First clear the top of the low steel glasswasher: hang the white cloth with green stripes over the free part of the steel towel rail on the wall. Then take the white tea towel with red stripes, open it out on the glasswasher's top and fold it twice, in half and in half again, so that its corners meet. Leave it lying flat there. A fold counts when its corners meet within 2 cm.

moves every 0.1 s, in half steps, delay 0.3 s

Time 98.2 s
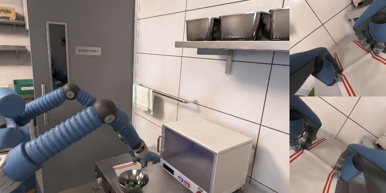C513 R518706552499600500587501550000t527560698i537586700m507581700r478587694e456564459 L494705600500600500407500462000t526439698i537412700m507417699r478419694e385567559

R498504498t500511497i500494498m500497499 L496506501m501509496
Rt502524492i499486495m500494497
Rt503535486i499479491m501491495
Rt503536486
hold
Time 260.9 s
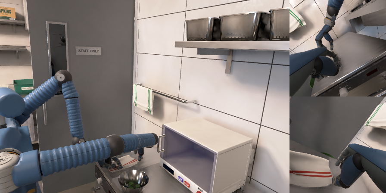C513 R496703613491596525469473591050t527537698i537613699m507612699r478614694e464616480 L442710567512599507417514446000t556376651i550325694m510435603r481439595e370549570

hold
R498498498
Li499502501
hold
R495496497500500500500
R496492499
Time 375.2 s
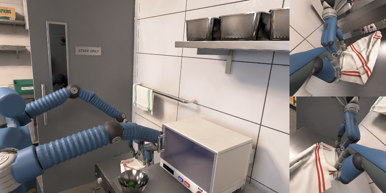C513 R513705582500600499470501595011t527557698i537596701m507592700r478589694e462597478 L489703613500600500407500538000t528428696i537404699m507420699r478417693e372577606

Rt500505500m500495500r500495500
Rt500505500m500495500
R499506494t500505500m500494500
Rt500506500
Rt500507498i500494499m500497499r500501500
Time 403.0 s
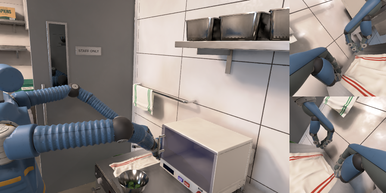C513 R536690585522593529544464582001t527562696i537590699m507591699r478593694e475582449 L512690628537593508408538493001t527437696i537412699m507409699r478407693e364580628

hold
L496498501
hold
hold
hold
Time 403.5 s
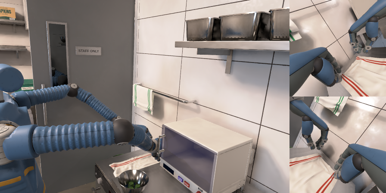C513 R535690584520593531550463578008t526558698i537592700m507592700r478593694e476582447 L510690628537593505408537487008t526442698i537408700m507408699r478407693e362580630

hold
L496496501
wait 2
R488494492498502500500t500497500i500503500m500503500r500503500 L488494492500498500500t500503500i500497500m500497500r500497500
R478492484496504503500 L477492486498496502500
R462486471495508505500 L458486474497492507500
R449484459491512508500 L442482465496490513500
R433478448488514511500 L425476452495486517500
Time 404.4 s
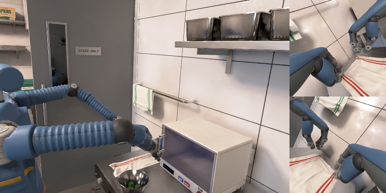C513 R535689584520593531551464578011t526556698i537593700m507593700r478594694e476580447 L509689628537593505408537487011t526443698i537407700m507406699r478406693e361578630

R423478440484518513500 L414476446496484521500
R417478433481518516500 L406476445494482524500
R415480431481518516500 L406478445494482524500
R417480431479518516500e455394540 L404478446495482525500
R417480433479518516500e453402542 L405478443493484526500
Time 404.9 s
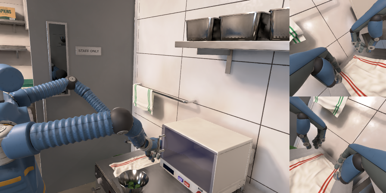C513 R519684572516596522563473573014t526555698i537595700m507595700r478596694e473562444 L492685617527596505407528475014t526445698i537405700m507405699r478405693e360558626

R417478433479518516500e448404545 L405478443493484526500
R417478433479518516500e445408543 L406478445495484525500
R422480438480518514500e449420541 L413480450497484525500
R432484446482516514500e453434540 L424482456496486523500
R451488461486510511500e462452536 L442486467497490517500
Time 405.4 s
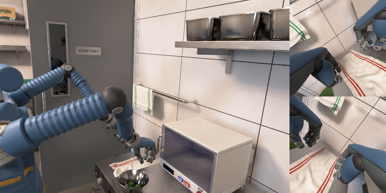C513 R503680558508599511574486566014t526555698i537595700m507595700r478596694e465542446 L473680606514599502409514462014t526445698i537405700m507405699r478405693e360536613

R466492472487506509500e471468530 L459492478498494513500
Re483484526 L475496489500498508500
R489496494 L489498496499500506500
R496498499
hold
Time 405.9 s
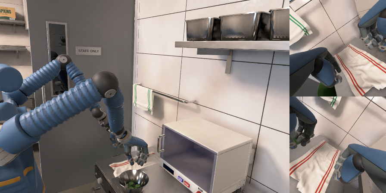C513 R490677547501600502581498559014t526555698i537595700m507595700r478596694e458531448 L458677597503600501412503453014t526445698i537405700m507405699r478405693e360524601

hold
R505504505 L507502503
R515512515 L520512506
R534526530 L542526514500498500500
R549536543 L561538520
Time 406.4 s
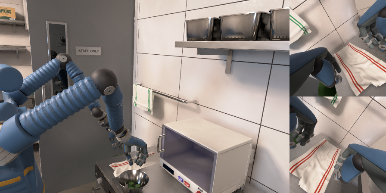C513 R490677547500600500581500559014t526555698i537595700m507595700r478596694e457531450 L458677597500600500411501454014t526445698i537405700m507405699r478405693e361524599

R564548555500498500500 L578548525500498500500
R571554561e516576570 L587556529500498500500
R571560557502498498500 L585560528
R561560551 L572560524504496497500
R544556536 L553556518
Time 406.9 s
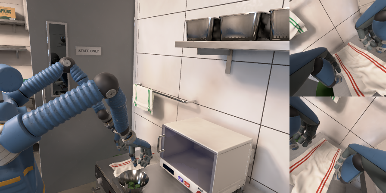C513 R500686556499600499580502559014t526555698i537595700m507595700r478596694e459540462 L470685601498600499412498453014t526445698i537405700m507405699r478405693e373534592

R529548525503500495500 L535550513503498495500
R517536513 L518538511
R509524506 L507524507
R502510502 L501510504
R498502500
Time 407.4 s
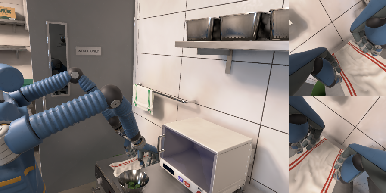C513 R512699565498600498580503560014t526555698i537595700m507595700r478596694e461553472 L484699606497600499413497452014t526445698i537405700m507405699r478405693e384549588

hold
R498498498 L496500499
hold
hold
L494498499
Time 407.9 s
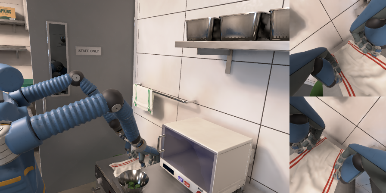C513 R513702566499600499580501560014t526555698i537595700m507595700r478596694e462555472 L486702607499600500413499452014t526445698i537405700m507405699r478405693e384551589

R495498497
hold
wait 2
R496502499 L494504499
R496510499 L494512499
R496518499 L492520500
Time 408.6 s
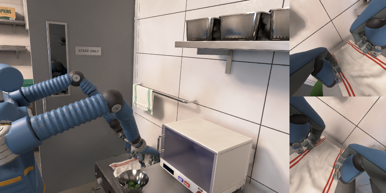C513 R513702566499600499580501560014t526555698i537595700m507595700r478596694e462556471 L486702607499600500413499451014t526445698i537405700m507405699r478405693e384551589

R495522497 L492522500
R495518497 L494518499
R495512497 L494512499
Rt501500500 L494512499
R495508497 L494510499
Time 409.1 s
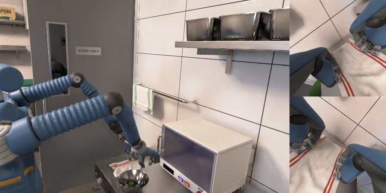C513 R513706566499600500580501560013t526555698i537594699m507595700r478596694e463558472 L486706607499600500413499452014t526445698i537406700m507405699r478405693e385554590

R498506498t501499500 L494508499t501500500
L494506499
hold
R495506497i500502501
L493506497i500499500
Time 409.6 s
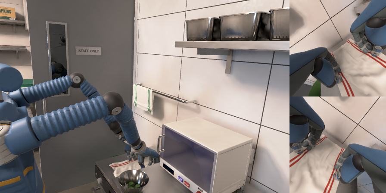C513 R513706566499600500580501560013t526555698i537594699m507595699r478596694e463559472 L486706607499600499413499451014t526445698i537406699m507405699r478405693e385554590

hold
Rt501500500 Li500498501
Ri500503501m500501500
R495504497t501505500i500496500m500495500r500494500 Lt501495500i500504500m500505500r500505500
Li500505500
Ri500495500m500495500r500494500 L493504497t500494500i500505500m500505500r500505500
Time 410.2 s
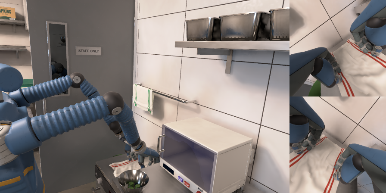C513 R513706566500600500580500560013t526555698i537593700m507595699r478596694e463559472 L486706607499600500413499451014t526445698i537406700m507405699r478405693e385554590

Rt500504500i500495500m500495500r500494500 L494504499t500493499i500505500m500505500r500505500
Rt500504500i500495500m500495500r500494500 Lt500493499i500505500m500505500r500505500
Rt500504500i500495500m500495500r500494500 Lt500494500i500505500m500505500r500505500
Rt500504500i500495500m500495500r500495500 Lt500496500i500505500m500505500r500505500
Rt500505500i500495500m500495500 Lt500495500i500505500m500505500r500505500
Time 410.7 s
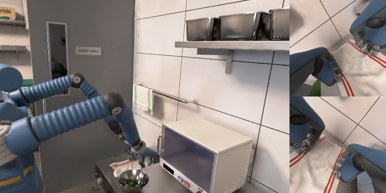C513 R513706566499600500580501560001t527560698i537587700m507587700r478587694e463559472 L485706607499600499413499451001t526439698i537413700m507412700r478412694e385554590

Rt500506500 L491506498t500498500i500502500m500501500
Rt500507499 Lt501486496i499508497m500503499
R497504496t500508497i500494498m500498499 Lt503474491i499516494m501507497
Rt502519493i499488495m501495497 L494506499t504466487i499520492m501509496
R500502498t503530488i499481492m501492496 Lt505468487
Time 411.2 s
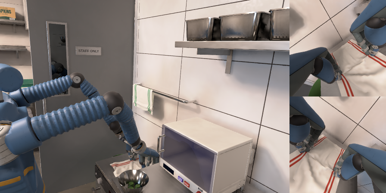C513 R513705566499600500580501560000t526564699i537582701m507580700r478581694e463558472 L486705607499600500413499451000t526435699i537417701m507418700r478419694e385554590

Rt504532487i498480492m501492496
R497502496i498480492 Lt504469487
hold
Lt504469487
hold
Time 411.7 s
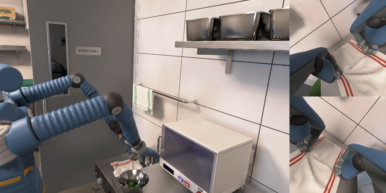C513 R513706566499600500580501560000t525567698i537582701m507578698r478581694e463559472 L486706607499600500413499451000t526432698i538417701m508422698r478419694e385554591

hold
R497494496 L491496498
R497486496 L489488496
R497476496 L491480496
R497472496500498500500 L491474498
R497478495 L491478498
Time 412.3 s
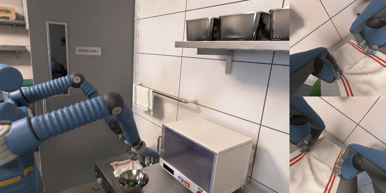C513 R513705566499600500580501560000t525567698i537582701m507578698r478581694e463558472 L485705607499600500413499452000t526432698i538417701m508421699r478419694e384553590

R497490495
hold
hold
Rt501499500i500501499m500506501r500504500 L494500501t500502500i498499499m499495501r500496500
hold
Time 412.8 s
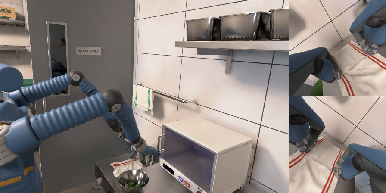C513 R513702565499600500579501561000t525567698i537582701m507578698r478581694e462555471 L485702606499600500413499451000t526432698i538417701m508421699r478419694e384550589

Li499500499
Rt503518494i499489495m500497498 Lt501497499i500503499m500499500
Rt503520493i499487495m500495498 Lt502492497i500506498m501502499
R496498499t503514496i500491497m500497499
Rt502505498i500495498m500499500 Lt502495499i499504499m500501500
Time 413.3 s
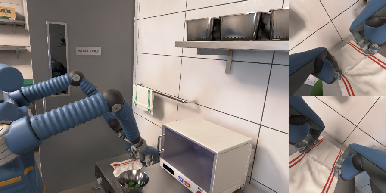C513 R513702565499600500579501561000t525567697i537585700m507583699r478584694e462555471 L485702606499600500413499451000t525434698i537415700m507417699r478415694e384550589

Rt501498500i500499500m500501501 Lt501499500i500503499m500499500
Ri500499500m500501500 Lt501500500i500502499
Rt501500500 Li500501499
Rt501502499i500498499 Li500501499
Lt501498499i500502499m500501500
hold
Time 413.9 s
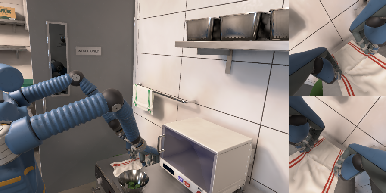C513 R513702566499600500579501561000t525566697i537585700m507583699r478585694e462555471 L485702606499600500413499451000t525434698i537415700m507416699r478415694e384550589

R497494496 L494494499
R495486497 L494486499
R495474497 L494474499
R494464499 L494464499
R493458497 L492456500
R494456499498502498500 L492456500500498500500
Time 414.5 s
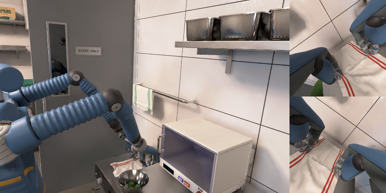C513 R513700566499600500579501561000t525566697i537585700m507583699r478585694e461553471 L485700606499600500413499451000t525434697i538415700m507417699r478415694e383549588

R493460497 L492460500
R494468499 L494470499
R495478497 L494480499
Lt501498500
hold
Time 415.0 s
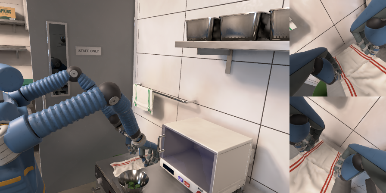C513 R512691566500600499580500560000t525566697i537585700m507583699r478585694e458546471 L485691607499600500413499451000t525434697i538415700m507417699r478415694e381542585

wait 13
Lt501498499
hold
hold
R498500498t501501500i500499500 L494502499m500499500
R498504498t501495501i500505501m500506501r500506500 L494504499t501505500i500496500m500494500r500494500
R498510498t501484501i500511500m500516501r500510499 L494512499t501516501i500486501m500487501r500485500
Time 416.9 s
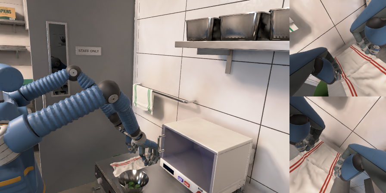C513 R512690565500600499580501560000t525566697i537585700m507583699r478585694e458545471 L485690607499600500413499451000t525434697i538415700m507417699r478415694e381541585

R498516498t501479501i500518501m500519500r500517500 L496516499t501519500i500480500m500486499r501487499
R498520498t500483500i500518501m500515500r500511499 L496520499t500517500m500484500r500488500
R496522499t500492500i500510500r500511500 L496520499t500508500r500491500
R496522499i500503499 L496520499
R496520501502500500500 L496522499500502498500
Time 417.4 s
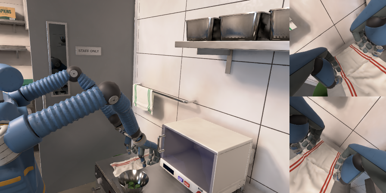C513 R513693565500600499580501560031t526546698i537603701m507603699r478600693e458547472 L485693607499600500413499451028t526452697i538396700m507401699r478400693e382544586

R498520498 L496520499
R498522498 L496520501
R498520498e511536506 L496520499
R498518500 L494520499
R498512498 L494516499
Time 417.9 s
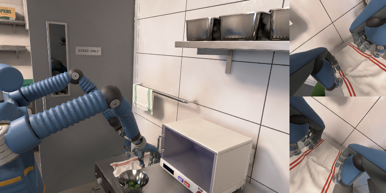C513 R513699566500600499580501560036t526544698i538606700m507605700r478606693e460552472 L485698607499600499413499452035t526455698i538394700m507395700r478394693e383548588

R497510496500500502500 L494508501
L494504499
hold
hold
hold
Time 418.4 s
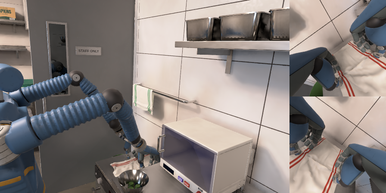C513 R513702566499600499580501560036t526544698i538606700m507605700r478606693e462555472 L485702607499600499413499452035t526455698i538394700m507394700r478394693e384551589

hold
R496498499
hold
L492500500
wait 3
L494500499
R498506498 L494506499
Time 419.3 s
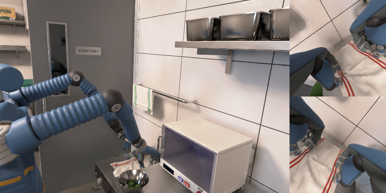C513 R513702566499600500580501560036t526544698i538606700m507605700r478606693e462555472 L485702607500600499413499452035t526455698i538394700m507394700r478394693e384551590

R498514498500500498500 L494512499502500500500
R495522497 L496518499
R495522497 L496518501
R495516497 L496514501
R497510496 L496510501
R495510497500500500500i499501500 L494508499i499500500
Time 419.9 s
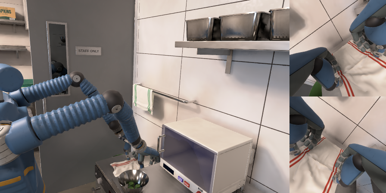C513 R513705566499600499580501560036t526544698i538606700m507605700r478606693e462558472 L485705607499600500412500452035t526455698i538394700m507394700r478394693e384553590

R497508496t501501500
R497506496 L494506499
hold
hold
Rt501505500i500496500m500495500r500495500 Lt501496500i500504500m500505500r500504500
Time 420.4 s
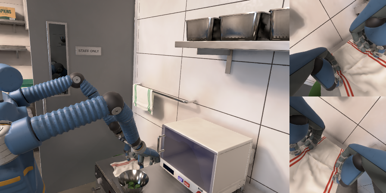C513 R513706566500600500580500560035t526544698i537605700m507605700r478606693e463559472 L485706607500600500412500452035t526455698i537395699m507395699r478394693e385554590

R497504495
Rt500505500i500495500m500495500r500495500 L494504499i500504500m500505500r500504500
Rt500504500i500495500m500495500r500495500 Lt500496500i500504500m500505500r500504500
Rt500504500i500495500m500495500r500495500 Lt500496500m500505500r500504500
Rt500504500i500495500m500495500r500495500 Lt500496500i500504500m500505500r500504500
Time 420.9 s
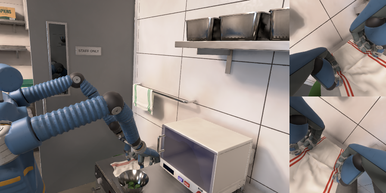C513 R513706566500600500580500560025t527549698i536600700m507599699r478601693e463559472 L485706607499600500413500452027t526453698i537399699m507400699r478398693e385554590

R495502497t500505500i500495500m500495500r500495500 Lt500495500i500504500m500505500r500504500
Rt500505500i500495500m500495500r500495500 L496502499t500495500i500504500m500505500r500504500
R498504498t500505500i501495500m500495500r500495500 Lt500494500i500504500m500505500r500504500
Rt500505500i501495500m500495500r500495500 Lt500494500i500504500m500505500r500504500
Rt500505500i500495500m500495500r500495500 L496504501t500494500i500504500m500505500r500504500
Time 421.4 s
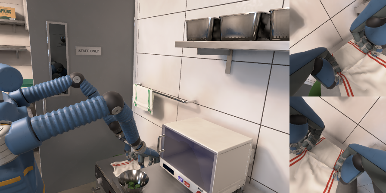C513 R513706566499600500580501560011t526555698i536592700m507591699r478592694e463558472 L485706607499600500413499451015t526448698i537406699m507408700r478405693e385554590

Rt500506500i500495500m500495500r500495500 Lt500493499i500504500m500505500r500504500
R497502496t500506500i500495500m500495500r500495500 Lt500493499i500504500m500505500r500504500
Rt500506500i500495500m500495500r500495500 Lt500493499i500504500m500505500r500504500
Rt500507500i500495500m500496500r500496500 L496502499t500495500i500505500m500505500r500504500
R498504498t500504499i500497499m500499500r500497500 Lt500495500i500505500r500504500
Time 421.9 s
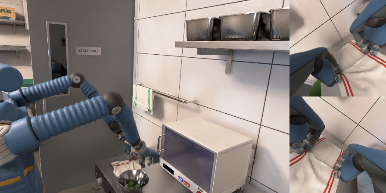C513 R513705566499600500580501560000t526561699i537585700m507584700r478585694e462558473 L485706607499600500413499452002t526441698i537411700m507415700r478411693e385554590

Rt501516495i499489496m500495498 L496504499t500499500i500506500r500504500
Rt503528490i498483493m501492496 Lt500496499i500504500r500505500
Rt504538486i498480492m501490496 Lt501485495i500508497m500505497
R497504495m501492496 Lt503473491i500513494m500508496
Lt504465487i499517492m501510495
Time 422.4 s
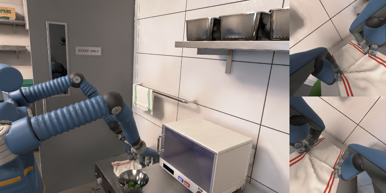C513 R513705566499600500580501560000t526560699i537582700m507579699r478581694e462558473 L486705607500600500413500452000t526440699i537416701m507418701r478417693e385554590

hold
hold
L494504499m501510495
hold
hold
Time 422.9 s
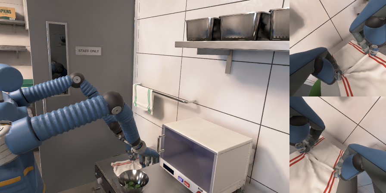C513 R513705566499600500580501560000t525561699i536582700m507579699r478581694e462558472 L485706607500600500412500452000t526436698i537417700m507419700r478419693e385554590

hold
hold
R499494496 L494496499
R499484494 L494484499
R499468496 L494468499500498500500
R497454496 L494454499
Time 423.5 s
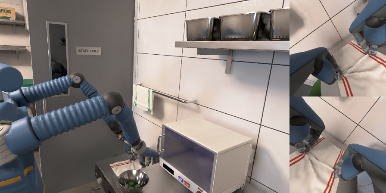C513 R513705566499600500580501560000t525561699i536582700m507579699r478581694e462558472 L485706607500600500412500452000t526436698i537417700m507419700r478419693e385554590

R497446495 L491446498
R497448495 L491450498
R497458496 L492458500
R496470499 L492470500498500502500
R495482497 L492482500
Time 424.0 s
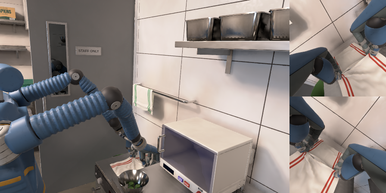C513 R513696565500600500580500560000t525561699i536582700m507579699r478581694e460551471 L485696606500600500413500451000t527434698i537418699m507418700r478419693e383546586

hold
hold
hold
hold
hold
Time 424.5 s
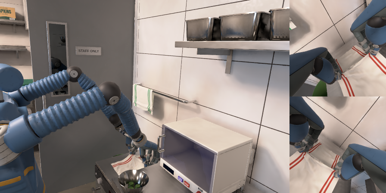C513 R513692565500600500580500560000t525561699i536582700m507579699r478581694e459547471 L485693607499600499413499451000t527434698i537418699m507418700r478419693e382543584

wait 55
R496488501500500498500 L494490499502500498500
R496478501501500496500 L494478501503500495500
R497458505503500493500 L495458503505500493500
R497442505505500493500 L495442507504500491500
R500426510507500493500e493476485 L498428513506500489500
R503418514506500491500e493476485 L502418518506502489500
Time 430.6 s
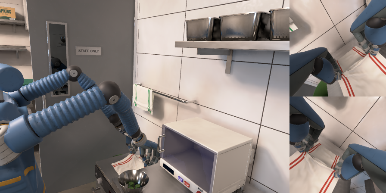C513 R513689566502600501580498560000t525561699i536582700m507579699r478581694e458545470 L486689607501600501413501451000t527434698i537418699m507418700r478419693e381540584

R511414522508498490500e490476492 L509418523506502489500
R518414527508498488500e488478500 L516416531506502489500
R525414532508498488500e487482507 L524418536506502489500
R529416535508500488500 L528418539506502487500
R532414536510500488500 L531416541507502486500
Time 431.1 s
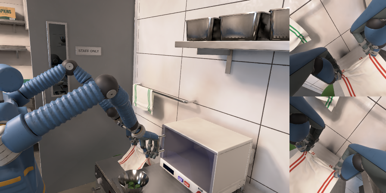C513 R516671571510599507579488561000t525561699i536582700m507579699r478581694e456537465 L489671612511599507413513452000t527434698i537418699m507418700r478420693e373531589

R530416537510500490500 L531416543507502486500
R527422533510500490500 L528424537506502489500
R524432530508500490500 L527432531506500489500
R518450521506500491500 L519448525504500491500
R513464514 L511464514503500493500
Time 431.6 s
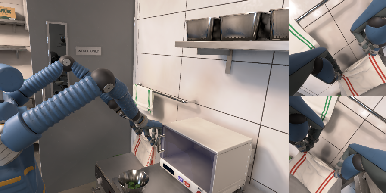C513 R524653579518597513577478560000t525561699i536582700m507579699r478581694e452531465 L497653621521597511414523455000t527434698i537418699m507418700r478419693e368526591

R505480505 L504480509
L500490502
L498496500502500498500
R498498498502500498500
hold
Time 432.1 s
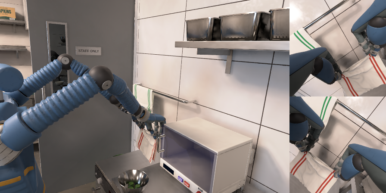C513 R527646583522596516576473559000t525561699i536582700m507579699r478581694e450529466 L501646625524596513415528455000t527434698i537418699m507418700r478419693e366524591

hold
hold
hold
hold
hold
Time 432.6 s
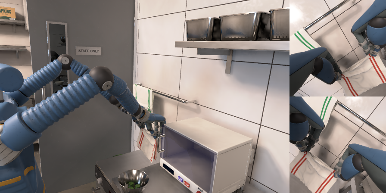C513 R527646583522596516576472559000t525561699i536582700m507579699r478581694e451530465 L501645625525596513415528456000t527434698i537418699m507418700r478419693e366525593

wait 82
R491506494 L489508494
R481520487e516524499 L479522488
R465540476500500502500e528532486 L461542479
R449554467 L449556469
R434560456502500500500 L433562462e486536562
R425560450504500497500 L424560454500500498500
R420556447504500497500 L416556449499500496500
